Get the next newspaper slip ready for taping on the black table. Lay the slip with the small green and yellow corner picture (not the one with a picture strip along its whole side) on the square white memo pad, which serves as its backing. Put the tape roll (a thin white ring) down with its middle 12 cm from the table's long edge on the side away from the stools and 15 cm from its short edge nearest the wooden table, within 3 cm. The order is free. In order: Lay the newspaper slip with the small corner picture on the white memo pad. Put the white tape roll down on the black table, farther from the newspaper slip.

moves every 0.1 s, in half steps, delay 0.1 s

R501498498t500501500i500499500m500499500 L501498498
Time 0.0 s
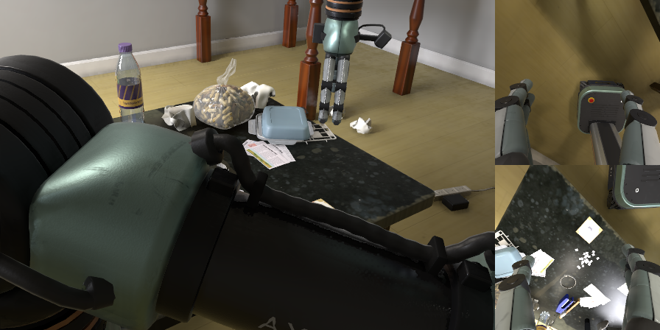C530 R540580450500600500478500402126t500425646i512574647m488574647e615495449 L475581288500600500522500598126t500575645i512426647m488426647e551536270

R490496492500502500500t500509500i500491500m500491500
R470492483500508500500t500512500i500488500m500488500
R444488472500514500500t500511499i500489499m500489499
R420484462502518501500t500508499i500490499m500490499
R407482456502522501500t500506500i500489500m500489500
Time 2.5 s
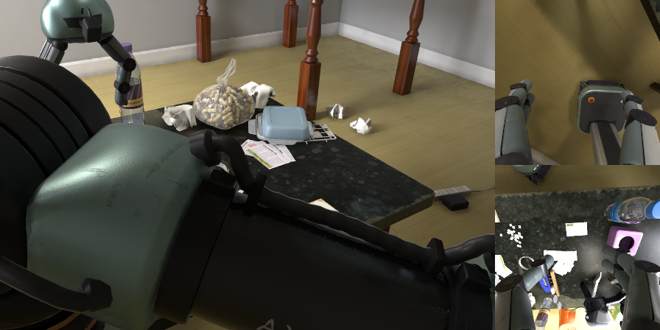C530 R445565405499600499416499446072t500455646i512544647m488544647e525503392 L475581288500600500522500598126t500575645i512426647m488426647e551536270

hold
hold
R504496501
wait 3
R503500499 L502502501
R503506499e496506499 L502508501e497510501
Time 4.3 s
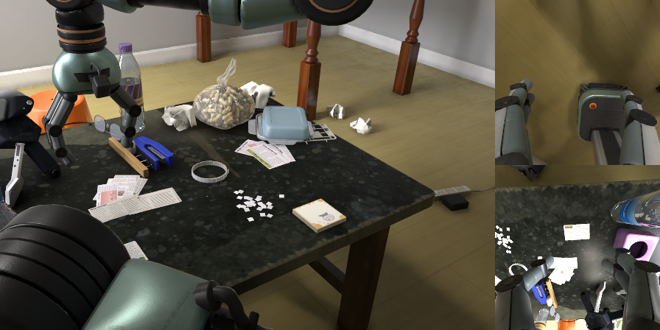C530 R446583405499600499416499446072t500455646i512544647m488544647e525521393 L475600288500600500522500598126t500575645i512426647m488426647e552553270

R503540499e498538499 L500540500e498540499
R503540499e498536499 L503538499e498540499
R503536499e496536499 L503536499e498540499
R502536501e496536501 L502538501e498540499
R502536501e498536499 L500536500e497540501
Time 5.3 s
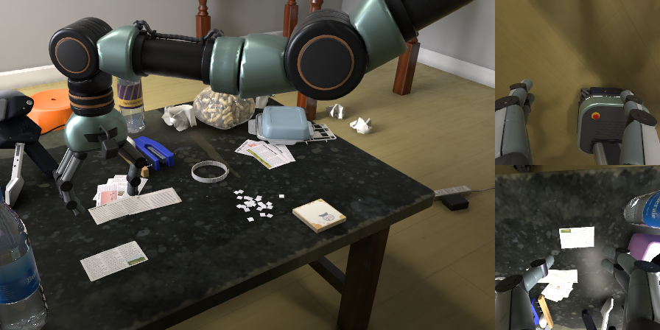C530 R446606405499600499416499446072t500455646i512544647m488544647e525543393 L475622288500600500522500598126t500575645i512426647m488426647e552575270

R502538501e498536499 L501538498e498540499
R503538499e498536499 L501538498e498540499
R503536499e498536499 L500538500e498540499
R500534500e496534499 L502536501e497538501
R500536500e496536499 L502536501e497540501
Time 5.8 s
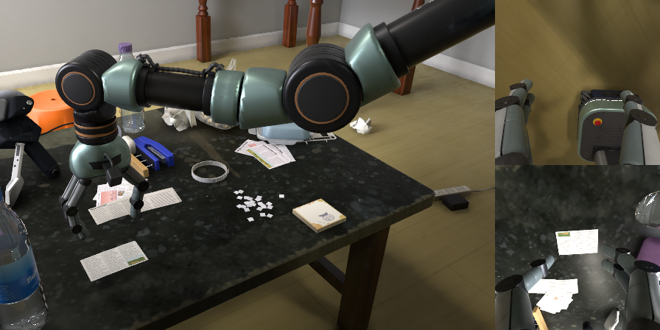C530 R446616405499600499416499446072t500455646i512544647m488544647e525554393 L475633288500600500522500598126t500575645i512426647m488426647e552586270

R502532501e498538499 L502530501e497540501
R503522499e498536499 L500522500e496538501
R503514499e498522499 L500514500e496524501
hold
hold
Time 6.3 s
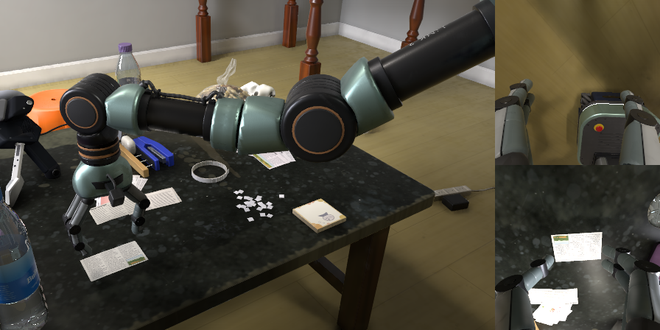C530 R446624405499600499416499446072t500455646i512544647m488544647e525564393 L475640288500600500522500598126t500575645i512426647m488426647e551596271

hold
hold
R502510501
R502522501
R502536501
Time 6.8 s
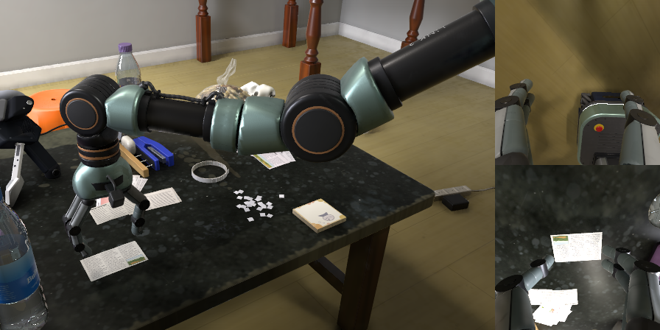C530 R446625405499600499416499446072t500455646i512544647m488544647e525563393 L475641288500600500522500598126t500575645i512426647m488426647e551595271

R500542500502498501500
R500534500
R500520500
R500508500500500500500
R502506501
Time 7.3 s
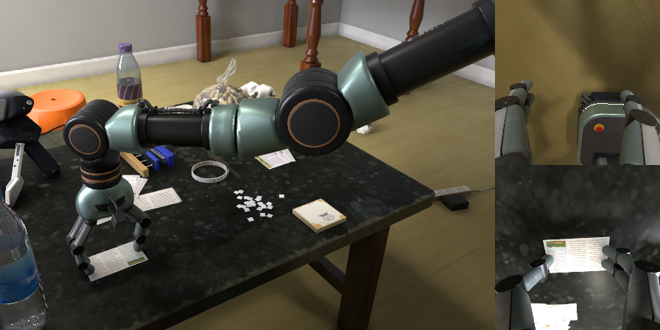C530 R445634406499600500416499445072t500455646i512544646m488544647e523561393 L475641288500600500522500598126t500575645i512426647m488426647e551595271

hold
hold
Rt500510500i500491500m500490500
hold
hold
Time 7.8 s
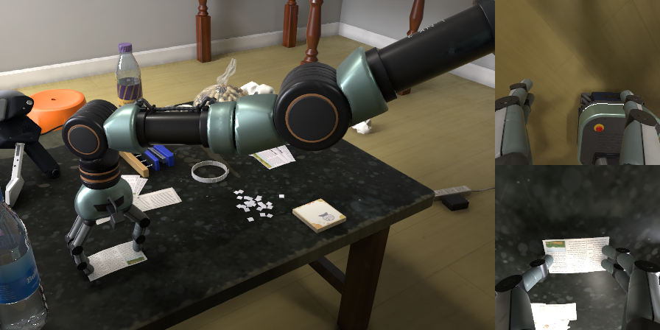C530 R445634406499600500416499445070t500455646i512543646m488543646e522560393 L475641288500600500522500598126t500575645i512426647m488426647e551595271

hold
hold
hold
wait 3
R504502499t500508500i500492500m500495500
R504500499t500510500i500490500
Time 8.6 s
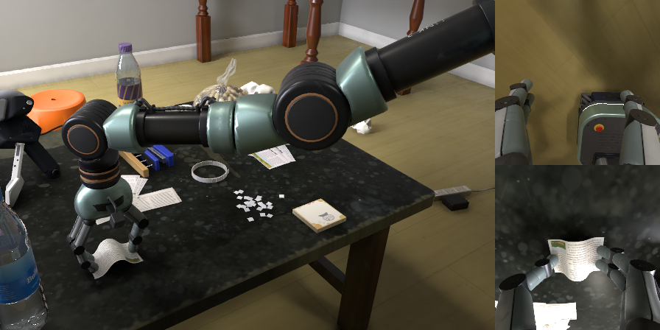C530 R445634406499600500416499445055t500463645i512536646m488535646e522560393 L475641288500600500522500598126t500575645i512426647m488426647e551595271

R504498499t500505500i500495500m500495500
R504494499t500505500i500496500m500495500
R504492499t500501500i500499500m500499500
R503488499t500503500i500498500m500499500
R503482499i500498500m500499500
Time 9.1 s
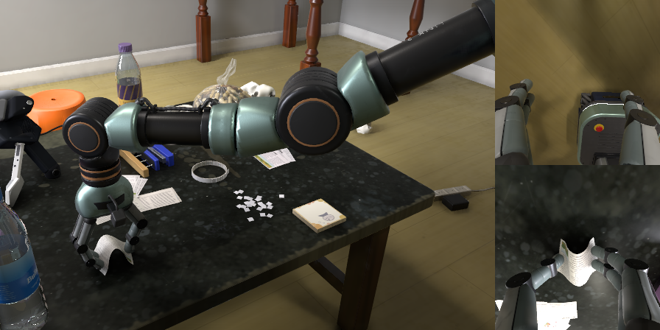C530 R445633406499600500416499445040t500471646i512528646m488529647e523561393 L475641288500600500522500598126t500575645i512426647m488426647e551595271

R503474499t500503500
R502466501i500498500m500498500
R502462501t500502500i500498500
R503476499m500498500
hold
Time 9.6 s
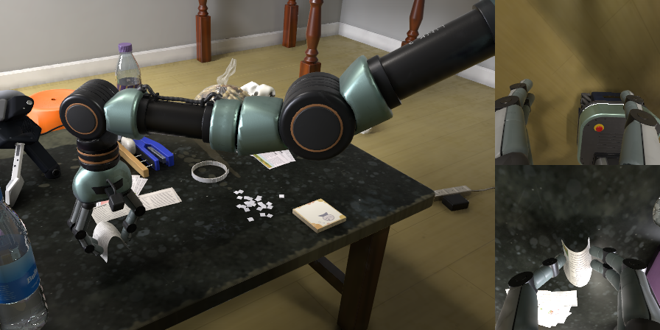C530 R445626406499600500416499445034t500474646i512525646m488527646e524563393 L475641288500600500522500598126t500575645i512426647m488426647e551595271

Rt500501500i500499500
hold
R504496501
R521494507
R544492515
R566490525499500502500
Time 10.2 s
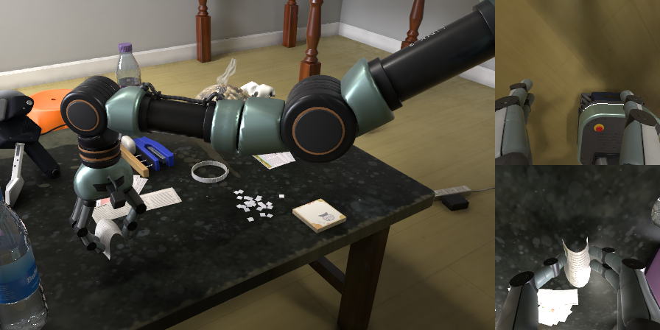C530 R447625406499600500416499445032t500475645i512524646m488526646e526565393 L475641288500600500522500598126t500575645i512426647m488426647e551595271

R581486528
R591486531499502502500
R598488534499502502500
R598492534499500502500
R600494536
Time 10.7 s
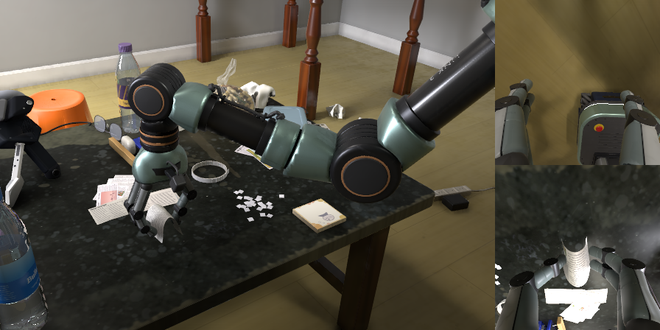C530 R469622414496600500416497446032t500475645i512524646m488526646e546583397 L475641288500600500522500598126t500575645i512426647m488426647e551595271

R598496536498500499500
R598498536
R600500536
R600500534500502500500
R598500534
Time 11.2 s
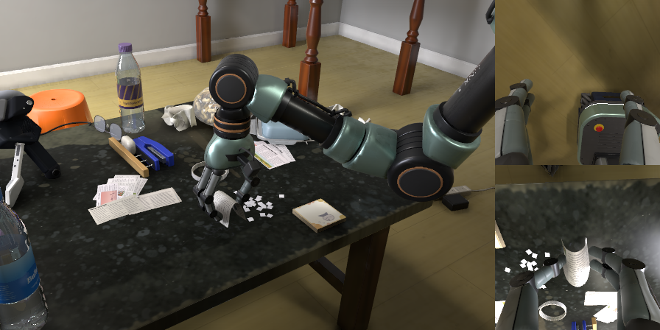C530 R496621424496600499416496446032t500475645i512524646m488526646e573590412 L475641288500600500522500598126t500575645i512426647m488426647e551595271

R600500536499500497500
R590500533499500497500
R583500529
R578502527499500497500
R566506523
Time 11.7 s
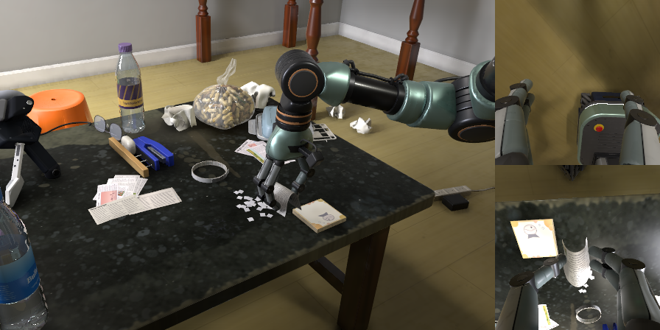C530 R522622433496600500416496446032t500475645i512524646m488526646e603575437 L475641288500600500522500598126t500575645i512426647m488426647e551595271

R555510519501502498500
R551510518
R540518514
R523528508499500497500
R509528503
